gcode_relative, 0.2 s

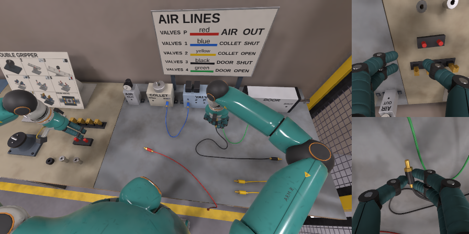R 489 -249 70, 5 -10 -99, -21 -97 9, 7, tips 0 -13 145, 12 11 147, -12 11 147. L 348 320 161, 10 -1 -100, 16 99 0, 40, tips 0 29 145, 12 -28 147, -12 -28 146. Base. Camera 106 -171 732, 51 14 -85, 13 -99 -8

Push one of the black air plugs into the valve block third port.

T1 G91 G1 X20.7 Y9.2 Z-3.2 A0.0 B0.2 C3.9 S0.0
T2 G91 G1 X0.0 Y0.0 Z0.0 A0.0 B0.0 C0.0 S39.7
